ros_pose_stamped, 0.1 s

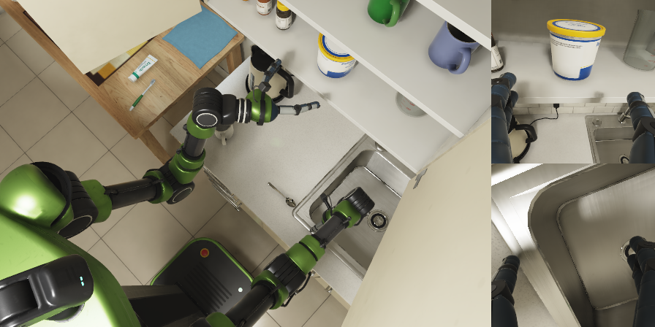R 599 -223 33, 8 5 -100, 97 -25 6, 126, tips 0 -75 146, 12 74 147, -12 74 147. L 681 67 571, 96 -11 -25, -11 -99 0, 126, tips 0 75 145, 12 -74 147, -12 -74 146. Camera 289 -221 1489, 16 24 -96, 70 -71 -6
right_pose: {position: {x: 0.5987, y: -0.2228, z: 0.0333}, orientation: {x: 0.791, y: 0.611, z: 0.044, w: 0.004}}
right_gripper: {position: 0.1261}
right_thumb: {thumb_x: 0.0000, thumb_y: -0.0748, thumb_z: 0.1456}
right_index: {index_x: 0.0115, index_y: 0.0736, index_z: 0.1467}
right_middle: {middle_x: -0.0115, middle_y: 0.0736, middle_z: 0.1467}
left_pose: {position: {x: 0.6810, y: 0.0668, z: 0.5707}, orientation: {x: 0.790, y: -0.043, z: 0.610, w: 0.036}}
left_gripper: {position: 0.1261}
left_thumb: {thumb_x: 0.0000, thumb_y: 0.0754, thumb_z: 0.1453}
left_index: {index_x: 0.0115, index_y: -0.0740, index_z: 0.1468}
left_middle: {middle_x: -0.0115, middle_y: -0.0742, middle_z: 0.1465}

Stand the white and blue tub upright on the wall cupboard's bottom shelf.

right_pose: {position: {x: 0.5992, y: -0.2230, z: 0.0331}, orientation: {x: 0.791, y: 0.611, z: 0.044, w: 0.004}}
left_pose: {position: {x: 0.6729, y: 0.0673, z: 0.5695}, orientation: {x: 0.791, y: -0.043, z: 0.609, w: 0.036}}
left_thumb: {thumb_x: 0.0000, thumb_y: 0.0753, thumb_z: 0.1454}
left_index: {index_x: 0.0115, index_y: -0.0736, index_z: 0.1466}
left_middle: {middle_x: -0.0115, middle_y: -0.0737, middle_z: 0.1464}
